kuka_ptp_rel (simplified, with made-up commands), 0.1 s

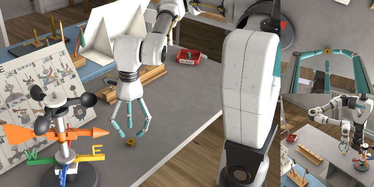R joints 89 31 -104 137 75 -83 -139, 374 -12 799, 0 0 -100, -39 -92 0, 44, tips 0 -28 200, 24 14 200, -24 14 199. Torso joints 298. Base. Camera -72 625 1462, 45 -70 -55, -84 -54 0

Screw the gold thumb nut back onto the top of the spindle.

PTP_REL {A1 -0.09, A2 -0.11, A3 0.09, A4 -0.46, A5 0.48, A6 0.10, A7 -0.41}
GRIP(43.9)
